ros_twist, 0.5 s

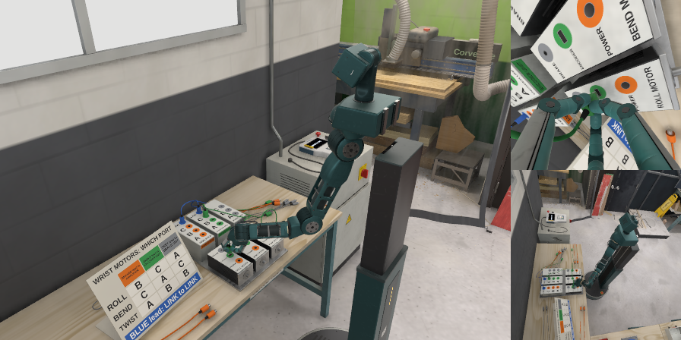R 462 221 122, 42 -2 -91, -42 88 -21, 11, tips 0 -18 152, -2 -1 147, -18 11 152. Base. Camera -476 1187 1252, 56 -68 -48, -78 -63 -2

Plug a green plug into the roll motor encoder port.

twist: {linear: {x: -0.002, y: 0.000, z: -0.004}, angular: {x: 0.00, y: 0.00, z: 0.00}}
gripper: {position: 0.000}
thumb: {thumb_x: 0.000, thumb_y: 0.000, thumb_z: 0.000}
index: {index_x: 0.000, index_y: 0.000, index_z: 0.000}
middle: {middle_x: 0.000, middle_y: 0.000, middle_z: 0.000}
cmd_vel: {linear: {x: 0.000, y: 0.000}, angular: {z: 0.000}}
